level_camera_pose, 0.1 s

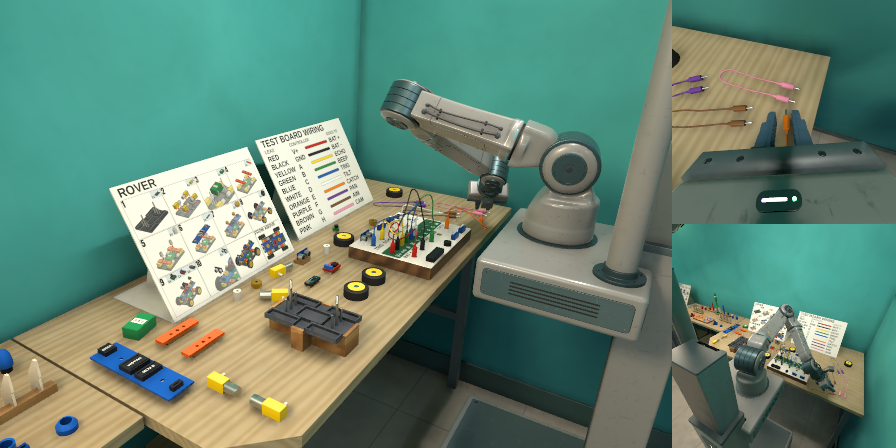R 464 553 1528, 13 69 71, 99 -1 -17, 21. Base. Camera 609, 1 38 93, 100 -2 0
R616638632513569571599499483021 B500500500

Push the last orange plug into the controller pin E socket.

R616643633514568572598499481021
